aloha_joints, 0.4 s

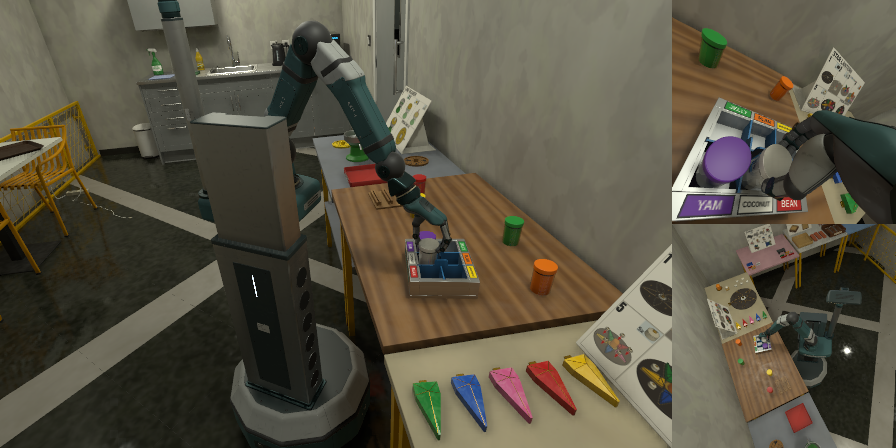R joints 98 22 127 -6 0, 5 -485 109, 0 1 -100, -15 -99 -1, 46, tips 15 14 124, 20 75 125, 4 74 126. Torso joints 641. Base. Camera -888 -645 691, 78 38 -50, 41 -91 -6
[1.715, 0.390, 2.219, -0.109, 0.004, 0.48, 0.015, 0.014, 0.124, 0.020, 0.075, 0.125, 0.004, 0.074, 0.126, 0.641, 0.000, 0.000, 0.000]

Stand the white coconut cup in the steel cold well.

[1.716, 0.431, 2.220, -0.152, 0.003, 0.32, 0.016, 0.030, 0.122, 0.020, 0.065, 0.123, 0.004, 0.067, 0.123, 0.642, 0.000, 0.000, 0.001]
